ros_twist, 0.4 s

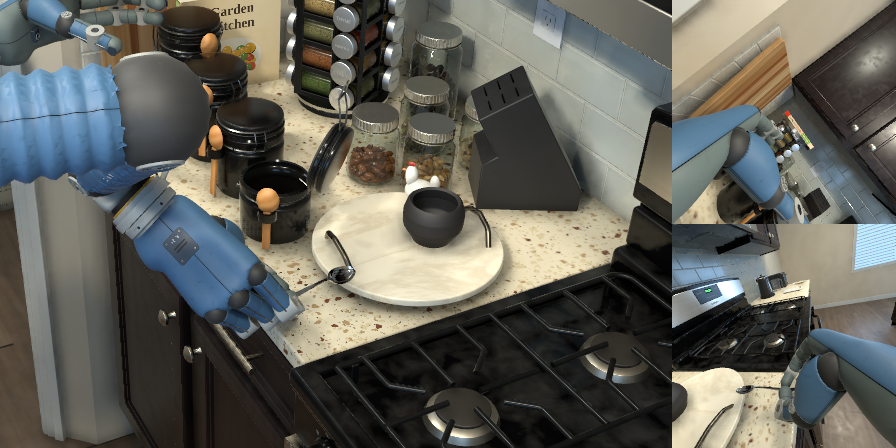R 719 -207 958, 69 -1 -72, -5 -100 -4, 0, tips 30 61 176, 33 86 179, 11 72 103, -19 68 92. L 702 307 1175, 73 -68 -1, -68 -73 -9, 154, tips 26 17 196, 37 -167 199, 7 -168 200, -22 -169 194. Camera 128 -1282 1891, 44 71 -55, 87 -50 5

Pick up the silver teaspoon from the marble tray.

right_twist: {linear: {x: -0.047, y: -0.006, z: -0.083}, angular: {x: 0.01, y: -0.01, z: -0.13}}
right_gripper: {position: 0.000}
right_thumb: {thumb_x: 0.000, thumb_y: 0.000, thumb_z: 0.000}
right_index: {index_x: 0.000, index_y: 0.000, index_z: 0.000}
right_middle: {middle_x: 0.000, middle_y: 0.000, middle_z: 0.000}
right_ring: {ring_x: 0.000, ring_y: 0.000, ring_z: 0.000}
left_twist: {linear: {x: 0.000, y: 0.000, z: 0.000}, angular: {x: 0.00, y: 0.00, z: 0.00}}
left_gripper: {position: 0.154}
left_thumb: {thumb_x: 0.000, thumb_y: 0.000, thumb_z: 0.000}
left_index: {index_x: 0.000, index_y: 0.000, index_z: 0.000}
left_middle: {middle_x: 0.000, middle_y: 0.000, middle_z: 0.000}
left_ring: {ring_x: 0.000, ring_y: 0.000, ring_z: 0.000}
